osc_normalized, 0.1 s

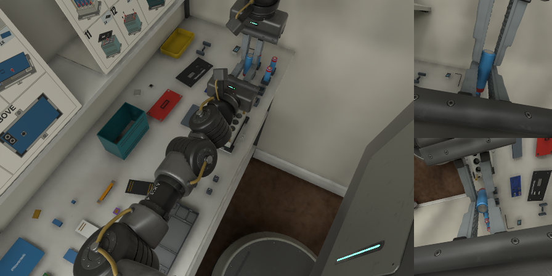R 433 -288 1100, 0 0 -100, 99 12 0, 17. L 433 -288 1070, 12 -99 1, -99 -12 0, 17. Base. Camera 239 205 1585, 27 -43 -86, -83 -56 2

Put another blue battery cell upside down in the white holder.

[0.000, 0.000, 0.000, 0.000, 0.000, 0.000, 0.84, 0.000, 0.000, 0.000, 0.000, 0.000, 0.000, 0.40, 0.000, 0.000, 0.000]
